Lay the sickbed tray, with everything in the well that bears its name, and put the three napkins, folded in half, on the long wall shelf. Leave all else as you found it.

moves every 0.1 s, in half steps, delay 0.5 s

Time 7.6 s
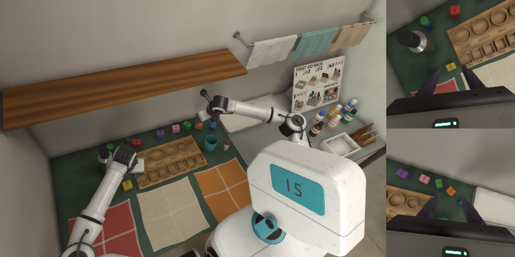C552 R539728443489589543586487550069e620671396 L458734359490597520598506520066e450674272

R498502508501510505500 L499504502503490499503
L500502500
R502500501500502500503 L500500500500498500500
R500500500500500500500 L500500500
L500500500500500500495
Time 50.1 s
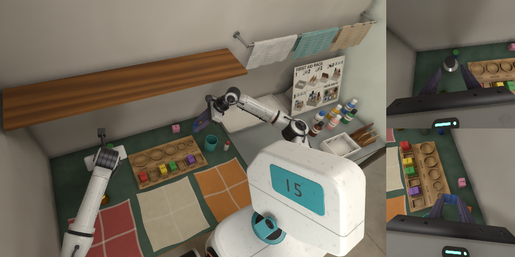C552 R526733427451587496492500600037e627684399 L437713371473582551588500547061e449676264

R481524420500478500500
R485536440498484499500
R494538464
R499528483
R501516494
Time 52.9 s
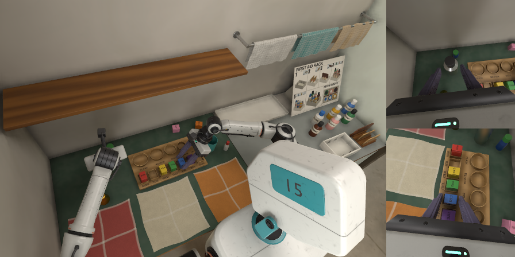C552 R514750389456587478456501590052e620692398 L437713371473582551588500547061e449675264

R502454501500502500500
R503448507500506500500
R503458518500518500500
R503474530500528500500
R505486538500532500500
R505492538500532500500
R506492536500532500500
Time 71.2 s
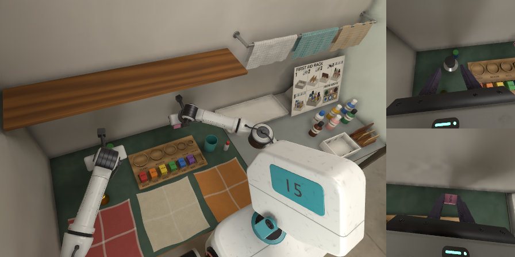C552 R506741444481587546593500538037e590680386 L437713371473582551588500547061e449675264

R518502471497468501500
R518502471497468501500
R519502472498468499500
R519500472500468500500e541500509
R518500471500466500500
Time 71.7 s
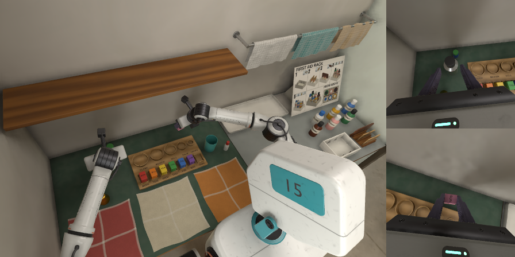C552 R511736437469587539578500562037e605676393 L437713371474582551588499547061e449675264

R519500472500466500500
R519502472498468499500
R518502471498468499500
R519502469498468499500
R520502470500468500500
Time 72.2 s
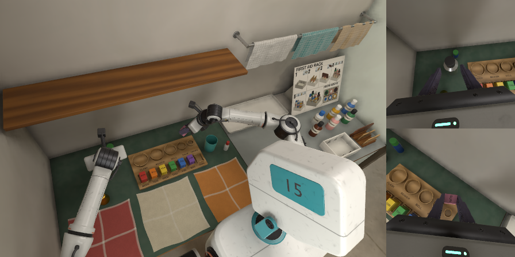C552 R516737428459587527555500583037e618676397 L437713371474582551588499547061e449675264

R520500470500466500500
R520500470498466499500
R520502470498468499500
R520502470500468500500
R522502471500468500500
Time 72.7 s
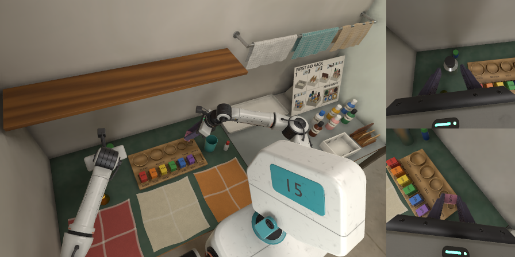C552 R521737420452587513526500596037e628679398 L437713371474582551588499547061e449675264

R521502469500468500500
R523502470498468499500
R522500471498466499500
R522504471500468500500
R519518472500474500500
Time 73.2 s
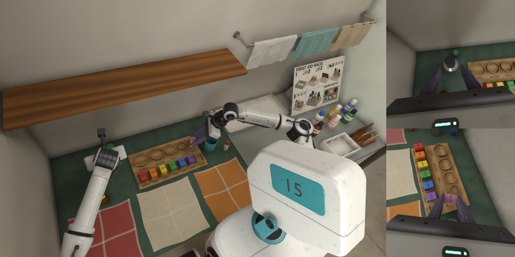C552 R527737412451587497494500600037e635683399 L437713371474582551588499547061e449675264

R517532475500482500500
R510534483498490499500
R506528490
R502516497
hold
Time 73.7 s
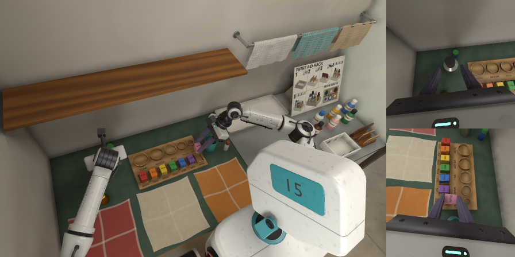C552 R533737403454587482464500593037e638686399 L437713371473582551588500547061e449675264

R500500500
hold
hold
hold
R499506502
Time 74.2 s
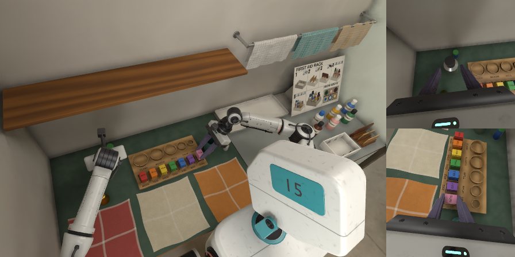C552 R536745399456587477455501590037e640690399 L437713371473582551588500547061e449675264

R499512502
R500516500e501498498
R500516500
R502514501
R502514501
R500510500
hold
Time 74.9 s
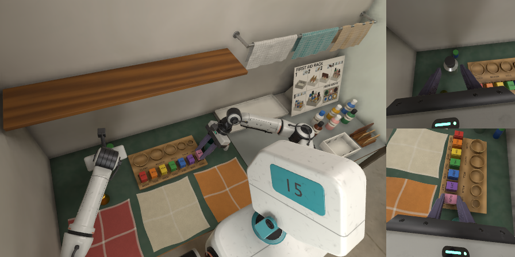C552 R536746400456587477456501590037e640690399 L437713371473582551588500547061e449675264

hold
R500500500502500501515
hold
hold
hold
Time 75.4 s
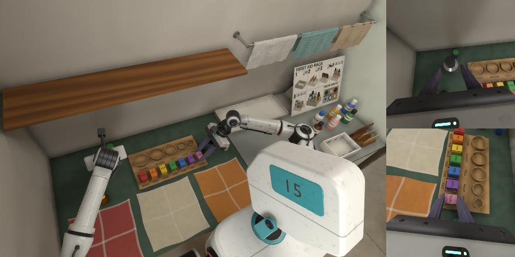C552 R536750400456587477456501590037e640691399 L437713371473582551588500547061e449675264

hold
hold
hold
hold
R500486500
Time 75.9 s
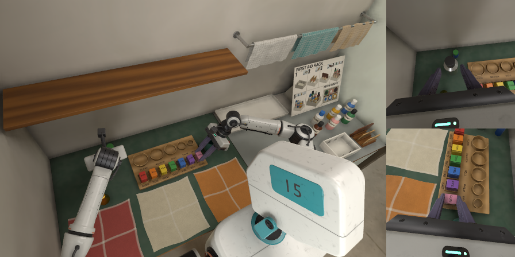C552 R536750399455587478456500590048e640691399 L437713371473582551588500547061e449675264

R500470500500500500504
R500454500
R501444503500502500509
R505440508498506499500
R511446513498514499504
R518466520500524500500
R524488526500530500504
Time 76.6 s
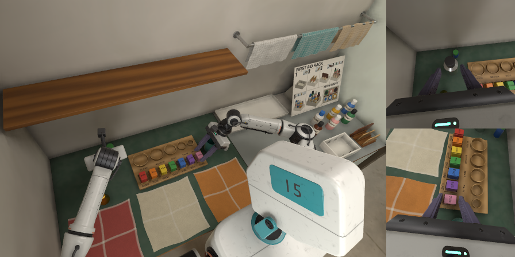C552 R536747400455587478456500590052e640690399 L437713371473582551588500547061e449675264

R525498532500532500500
R525500532500532500503
R526500530500534500500
R526500530500534500504
R525500532500532500500
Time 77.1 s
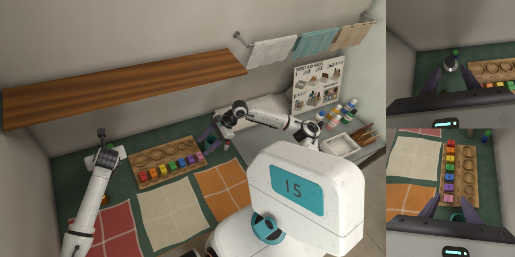C552 R538733403454587483466500594065e643684398 L437713371473582551588500547061e449675264

R528502531501532498503
R526508530501532498500e521488492
R521518527500528500500
R509532515500518500500
R502544508500512500500
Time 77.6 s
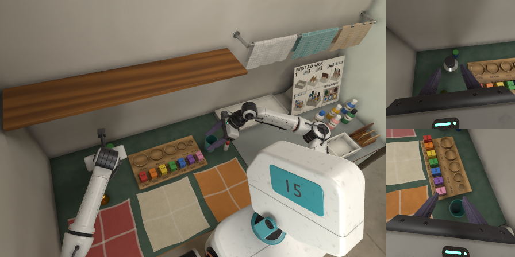C552 R545733411450587499498500600076e653682396 L437713371474582551588500547061e449675264

R497544505500506500500
R496538502500504500500
R496532502500504500500
R496526502
R500516500
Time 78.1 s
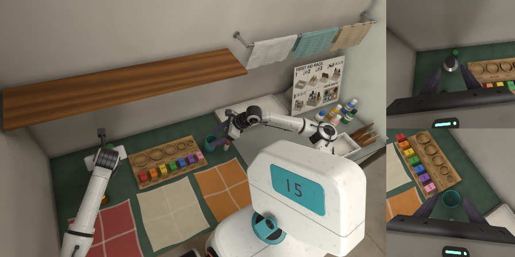C552 R551737419452587512524500597079e658682394 L437713371473582551588500547061e449675264

R500504500
hold
R500500500500500500473
hold
hold
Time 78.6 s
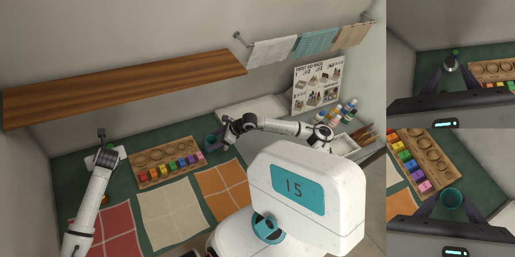C552 R550747420453587514528500596079e657686395 L437713371473582551588500547061e449675264

hold
hold
hold
R499486502
R495472504500502500490
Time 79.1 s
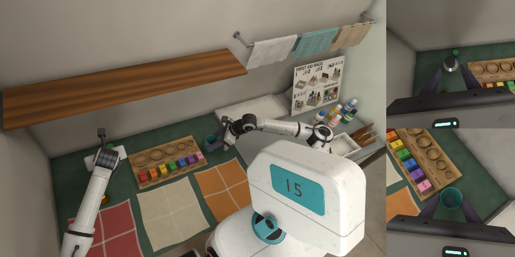C552 R550747420453587514528500596060e657686395 L437713371473582551588500547061e449675264

R491458506
R482452506
R458460507
R432474508
R417488506e421486515
R410494501e414486511
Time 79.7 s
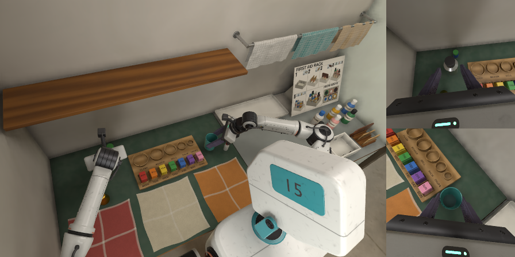C552 R550743420453587514529500596060e656685395 L437713371473582551588500547061e449675264

R409496491e417492506
R412498484e416492500
R413502473502500501500
R416502465
R417502463
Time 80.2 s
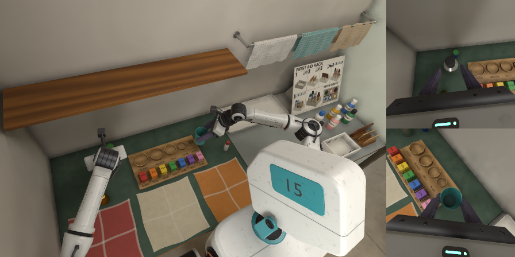C552 R533736422453587514529501596060e642680398 L437712371473582551588500547061e449675264

R415500462
R416500461
R419500460
R428502465
R441506471
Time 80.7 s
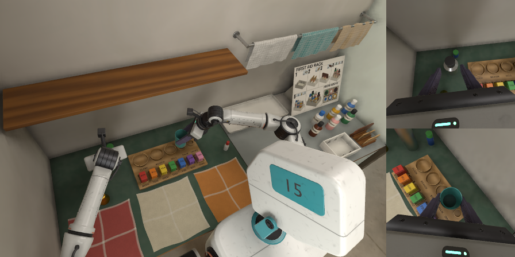C552 R509736415453587514529500596060e618678397 L437713371473582551588500547061e449675264

R460512481
R478514489
R491510495
hold
hold
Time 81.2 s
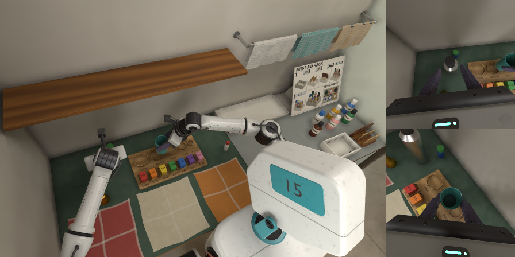C552 R487736404453587514529500596060e596679390 L437713371473582551588500547061e449675264

hold
R500506500
R500512500
R500516500
R500516500
R500516500
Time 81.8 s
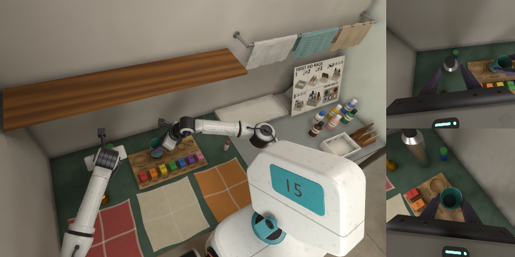C552 R483739402453587514529500596060e591680387 L437713371473582551588500547061e449675264

R500514500
R500508500
hold
hold
R500500500500500500518
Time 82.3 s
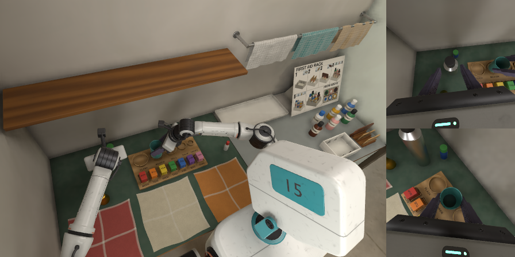C552 R483743402453587514529500596060e591682387 L437713371473582551588500547061e449675264

hold
hold
hold
hold
hold
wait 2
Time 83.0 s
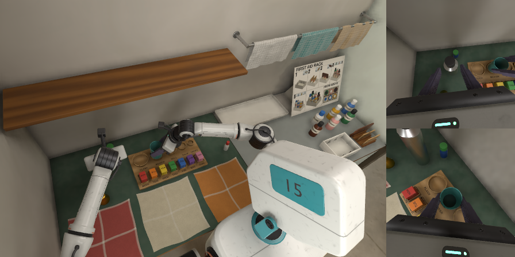C552 R483744402453587514529500596065e591683387 L437713371473582551588500547061e449675264

R501488498
R504474498
R507456500
R513448501500500500503
R533450504500502500500
R554462507500506500495
R573478514500508500500
R586494517498510499492
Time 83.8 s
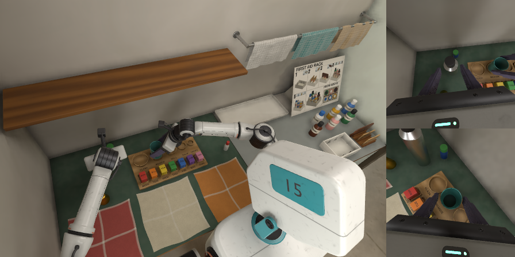C552 R483741402453587514529500596078e591682387 L437713371473582551588500547061e449675264

R592502519498510499500e586486524
R595504518498510499486
R595504518498510499500
R595506518499512497500
R593506520499512497500
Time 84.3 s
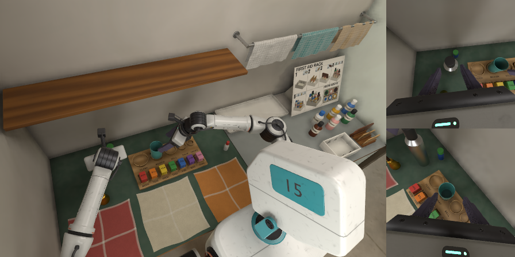C552 R495730403453587517533500595081e603675392 L437713371474582551588499547061e449675264

R593504520499510497494
R593504520498510499500
R592504519500510500497
R593504517501510498500e581502482
R595506518499512497497
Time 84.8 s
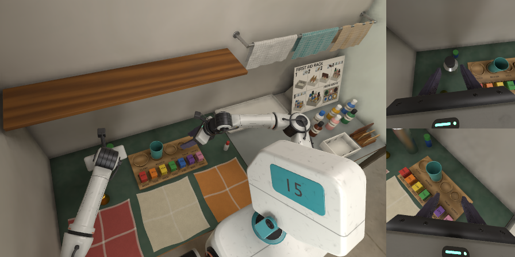C552 R521730409455587521542500591067e627673397 L437713371474582551588499547061e449675264

R592504519498512499500
R592504519498510499500
R581514517498508499500
R564530514499508497500
R541542509
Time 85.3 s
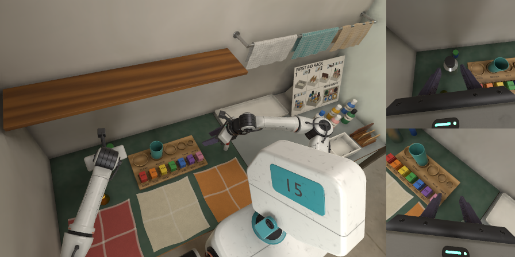C552 R547731414457586526551500586058e652675395 L437713371474582551588499547061e449675264

R518546504500502500503
R505544503
R501542503e500504500
R500542500501500498496e496502502
R500540500e498512503
